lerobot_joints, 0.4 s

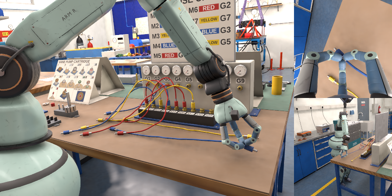R joints 41 45 97 -39 22 -93, 367 -456 837, -2 -41 -91, 5 91 -41, 7, tips 0 -12 129, 10 4 132, -10 4 132. Torso joints 280. Base. Camera -315 -592 1179, 80 55 -25, 55 -83 -9
{"j1.pos": 41.4, "j2.pos": 44.5, "j3.pos": 96.9, "j4.pos": -38.8, "j5.pos": 22.3, "j6.pos": -92.8, "grip.pos": 5, "thumb_x.pos": 0.0, "thumb_y.pos": -12.3, "thumb_z.pos": 129.1, "index_x.pos": 10.4, "index_y.pos": 4.3, "index_z.pos": 132.0, "middle_x.pos": -10.2, "middle_y.pos": 3.8, "middle_z.pos": 132.4, "t1.pos": 280.0, "forward.pos": 0.0, "left.pos": 0.0, "turn_left.pos": 0.0}

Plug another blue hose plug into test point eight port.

{"j1.pos": 41.6, "j2.pos": 43.0, "j3.pos": 97.3, "j4.pos": -36.9, "j5.pos": 23.2, "j6.pos": -94.9, "grip.pos": 0, "thumb_x.pos": 0.0, "thumb_y.pos": -13.3, "thumb_z.pos": 130.0, "index_x.pos": 4.4, "index_y.pos": 3.2, "index_z.pos": 128.0, "middle_x.pos": -3.7, "middle_y.pos": 2.3, "middle_z.pos": 127.9, "t1.pos": 280.0, "forward.pos": 0.0, "left.pos": 0.0, "turn_left.pos": 0.0}
